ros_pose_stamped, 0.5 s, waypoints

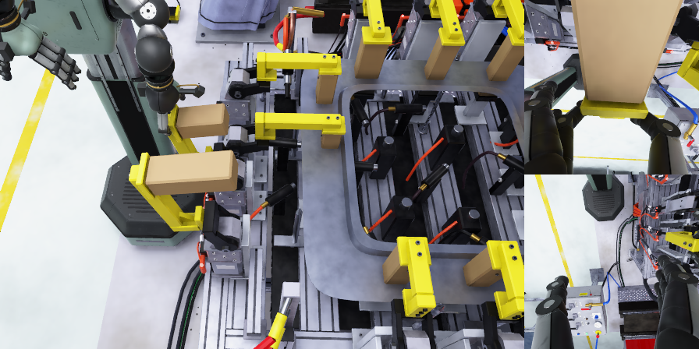R 405 73 1453, 0 0 -100, 0 100 0, 126, tips 0 -75 145, 23 74 147, 0 74 147, -23 74 147. L 405 329 1293, -1 -5 -100, 100 -1 -1, 31, tips 0 27 145, 23 -83 143, 0 -22 146, -23 -83 143. Camera 1069 582 2180, -50 -2 -86, -3 100 0
right_pose: {position: {x: 0.4049, y: 0.0726, z: 1.4529}, orientation: {x: 0.000, y: -1.000, z: 0.000, w: 0.001}}
right_gripper: {position: 0.1261}
right_thumb: {thumb_x: 0.0000, thumb_y: -0.0753, thumb_z: 0.1451}
right_index: {index_x: 0.0230, index_y: 0.0736, index_z: 0.1467}
right_middle: {middle_x: 0.0000, middle_y: 0.0736, middle_z: 0.1467}
right_ring: {ring_x: -0.0230, ring_y: 0.0736, ring_z: 0.1467}
left_pose: {position: {x: 0.4047, y: 0.3287, z: 1.2929}, orientation: {x: 0.711, y: 0.703, z: -0.021, w: 0.017}}
left_gripper: {position: 0.0308}
left_thumb: {thumb_x: 0.0000, thumb_y: 0.0270, thumb_z: 0.1445}
left_index: {index_x: 0.0230, index_y: -0.0830, index_z: 0.1426}
left_middle: {middle_x: 0.0000, middle_y: -0.0215, middle_z: 0.1462}
left_ring: {ring_x: -0.0230, ring_y: -0.0830, ring_z: 0.1426}

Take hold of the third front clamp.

right_pose: {position: {x: 0.4047, y: 0.0709, z: 1.4531}, orientation: {x: 0.001, y: -1.000, z: 0.000, w: 0.001}}
left_pose: {position: {x: 0.4056, y: 0.3616, z: 1.3121}, orientation: {x: 0.708, y: 0.706, z: -0.015, w: 0.017}}
left_gripper: {position: 0.0163}
left_thumb: {thumb_x: 0.0000, thumb_y: -0.0076, thumb_z: 0.1281}
left_index: {index_x: 0.0230, index_y: -0.0787, index_z: 0.1449}
left_middle: {middle_x: 0.0000, middle_y: 0.0245, middle_z: 0.1174}
left_ring: {ring_x: -0.0230, ring_y: -0.0787, ring_z: 0.1449}
